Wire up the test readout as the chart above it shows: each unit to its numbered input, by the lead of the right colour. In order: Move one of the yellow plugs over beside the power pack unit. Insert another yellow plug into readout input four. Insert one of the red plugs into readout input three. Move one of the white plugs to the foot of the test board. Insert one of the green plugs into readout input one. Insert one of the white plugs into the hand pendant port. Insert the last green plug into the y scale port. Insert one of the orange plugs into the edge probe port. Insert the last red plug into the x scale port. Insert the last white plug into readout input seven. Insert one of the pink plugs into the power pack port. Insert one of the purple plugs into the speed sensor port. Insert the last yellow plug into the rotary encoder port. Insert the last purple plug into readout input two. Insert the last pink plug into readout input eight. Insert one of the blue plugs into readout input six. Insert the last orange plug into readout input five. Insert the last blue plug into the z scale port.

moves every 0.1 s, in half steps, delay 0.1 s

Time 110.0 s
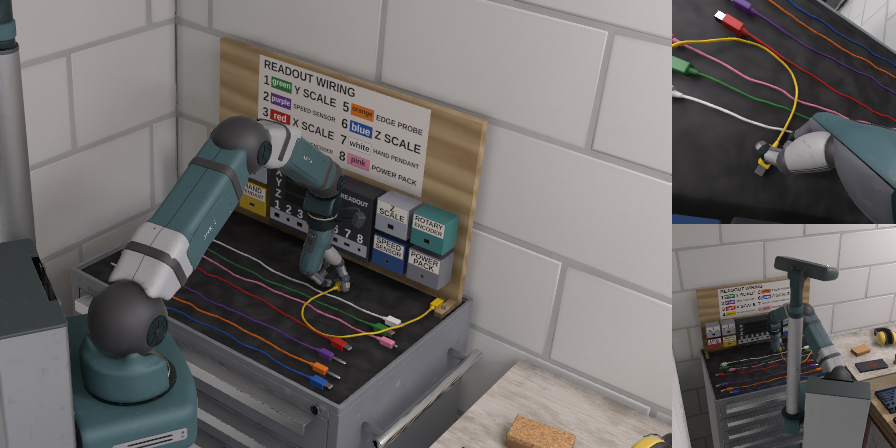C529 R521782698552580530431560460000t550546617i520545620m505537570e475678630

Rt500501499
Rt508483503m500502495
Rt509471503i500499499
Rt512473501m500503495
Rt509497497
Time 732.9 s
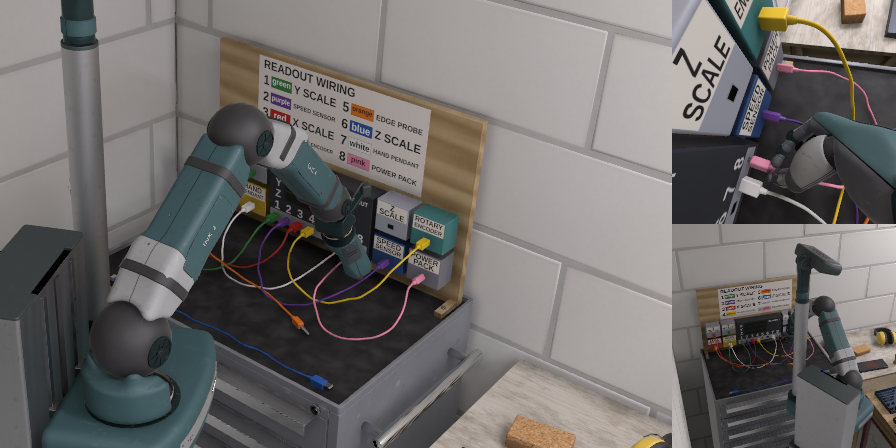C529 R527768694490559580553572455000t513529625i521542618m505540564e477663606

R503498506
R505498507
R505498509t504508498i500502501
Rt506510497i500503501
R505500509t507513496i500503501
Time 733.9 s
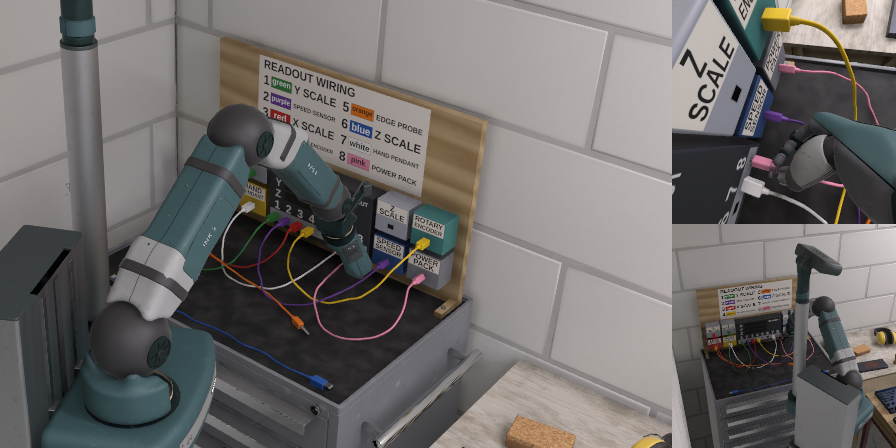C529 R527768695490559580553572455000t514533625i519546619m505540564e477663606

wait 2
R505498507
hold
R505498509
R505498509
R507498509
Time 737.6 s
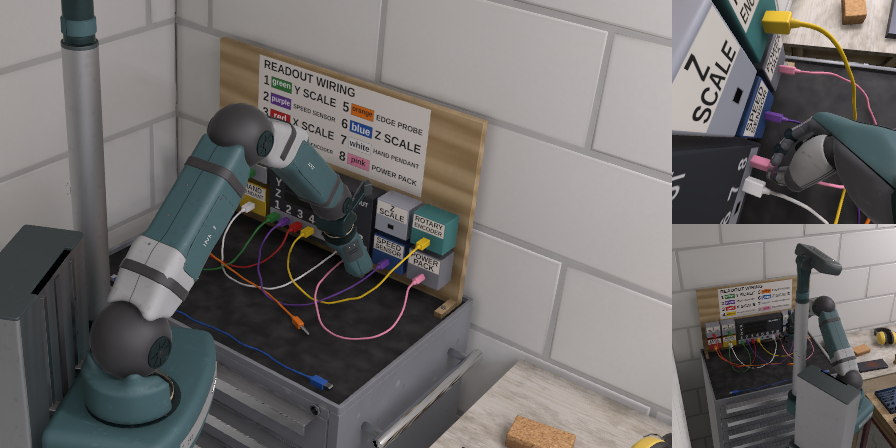C529 R527767695490558580553572455000t515531625i523543617m505540564e477663606

Rt497512498
Rt498513497
R496500498t499515497
R495500495
R495502495
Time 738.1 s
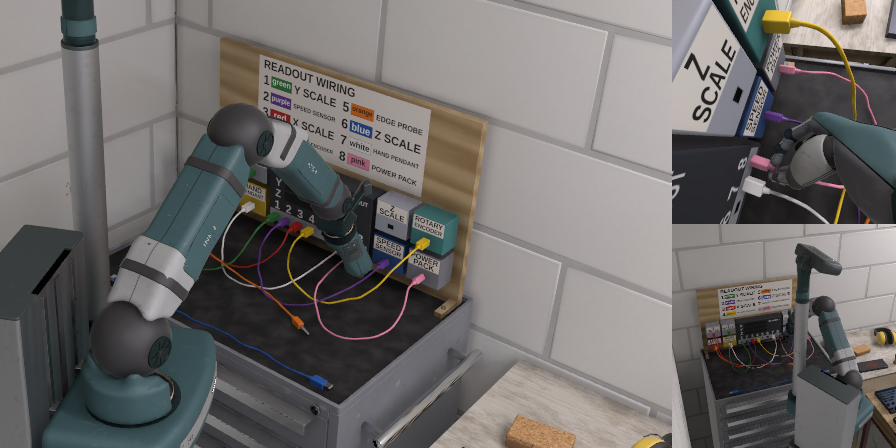C529 R527767694490558581553572455000t512535625i524545618m505540564e477662605

R493502493
Rt505496499i497496498
R497502496t507495499i498496498
Rt508495498
Rt506498498i499498499
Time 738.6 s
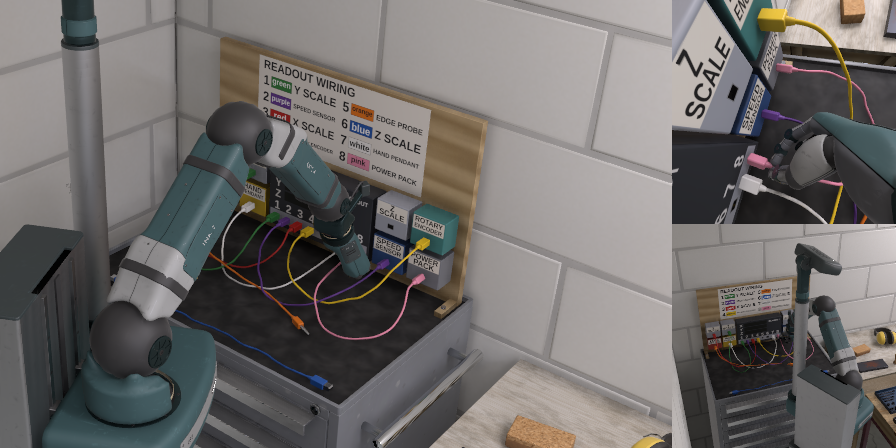C529 R526768694490559580553572455000t516531625i523543618m505540564e476662605

Rt501497499i502503502
Rt495487500i501504503
Rt493487501
Rt496494501i500502502
Rt499501500i500502502
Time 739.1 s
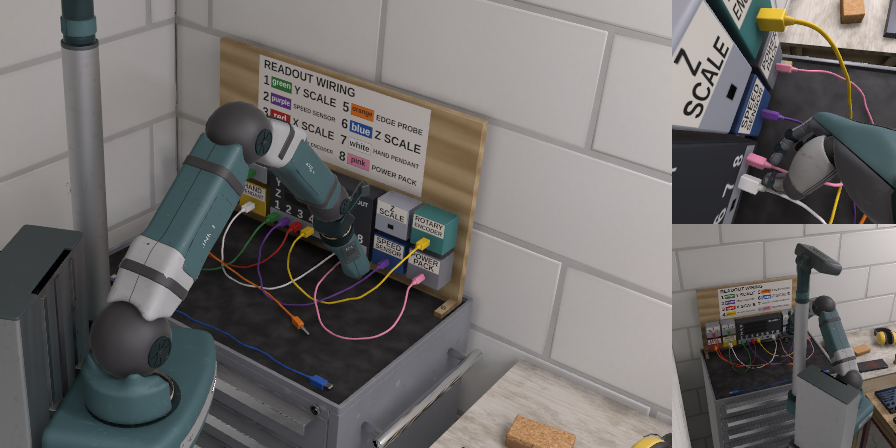C529 R526767694490559580553572455009t514519624i524547622m505540564e476662605

Rt501504500i500502502
Ri500503502
Ri499503502
hold
hold
R497484496i498500500
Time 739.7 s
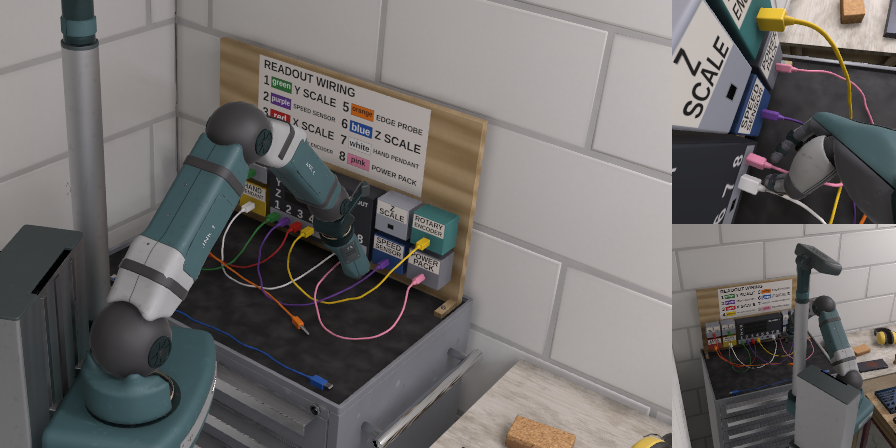C529 R526767694490559580553572455009t515522624i523551624m505540564e476662605

R493466489
R489450474498496498500
R487446460497490496500i499500500
R492452455493482491500
R498464453492472487500
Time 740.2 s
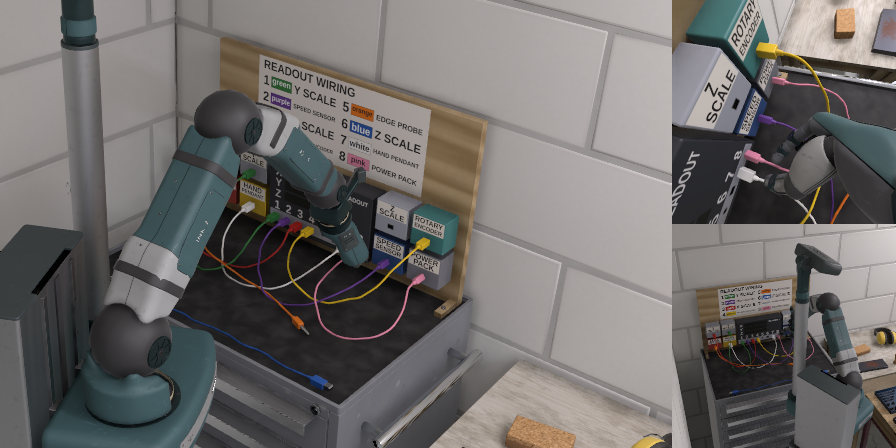C529 R524755684485562577561567458009t515522624i521551624m505540564e472653596

R501474456490468485500
R501482460488468484500
R499488458488468486500
R500494454488470486500
R500496454488470486500
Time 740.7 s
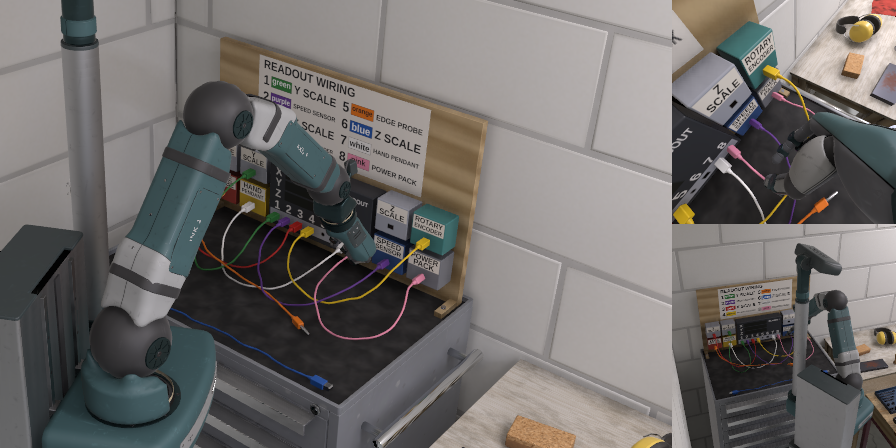C529 R523752672473572564580554473009t515522624i521552624m505540564e470647588

R500496454488468484500
R498500453488468484500
R498502453488468486500
R500504454488470486500
R499504456488470486500
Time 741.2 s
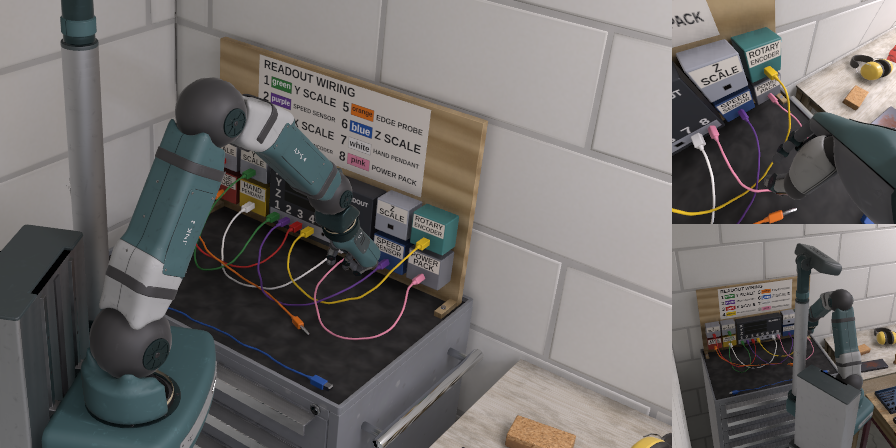C529 R523752660467581548591541492009t515522624i521552624m505540564e468644582

R499506458488468486500
R497506457488468486500
R497508455488468486500
R495508455487468488500
R495510457487470488500
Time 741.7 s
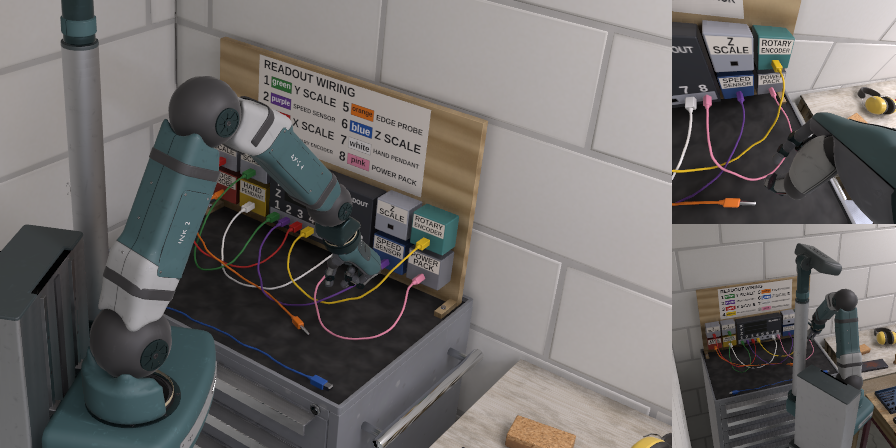C529 R522755646467591526594528518009t515522624i521552624m505540564e466642577

R495512457487470488500
R495514455487468488500
R493516455485468488500
R492518455485468488500
R490520454487468488500
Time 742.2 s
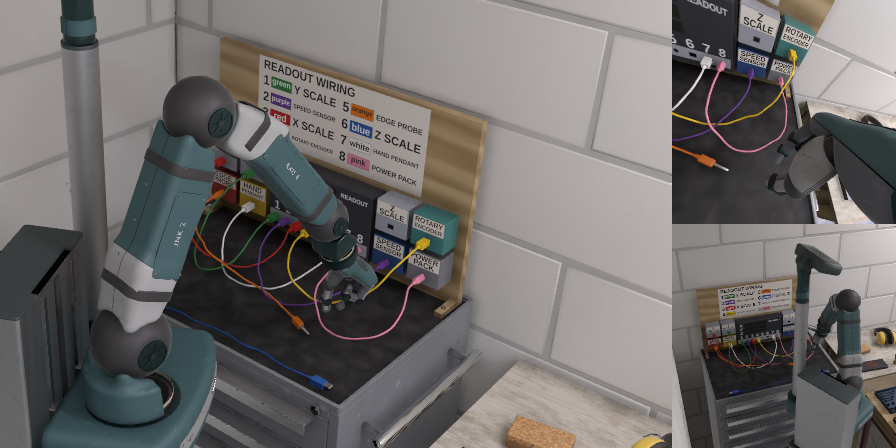C529 R520759635473596507589522540009t515522624i521552624m505540564e465640573

R488530454487468488500
R488544452487468488500
R488554452487470488500
R488556454487470490500
R489548462489476493500
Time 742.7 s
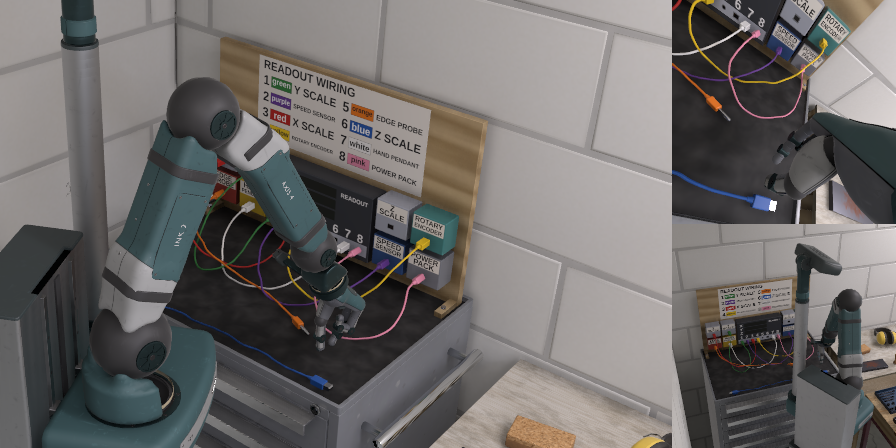C529 R517772620486598487575519564009t515522624i521551624m505540564e468641574

R491534473493484493500
R496518485497492496500
R499506494
hold
hold
Rt500491500i500498498
